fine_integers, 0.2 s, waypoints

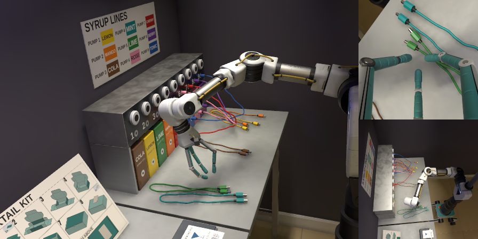R 532 62 956, -36 -12 -93, 88 29 -38, 29, tips 0 -21 200, 18 11 199, -18 11 199. Base. Camera 128 1101 1681, 40 -82 -41, -91 -39 -10
53208,6197,95552,-16873,-23325,4595,2905,0,-2113,19973,1782,1079,19927,-1787,1068,19929,0,0,0

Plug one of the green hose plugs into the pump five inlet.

50783,5519,93125,-16369,-23067,5362,2920,0,-2119,19970,1786,1093,19921,-1791,1082,19923,-1,-8,0
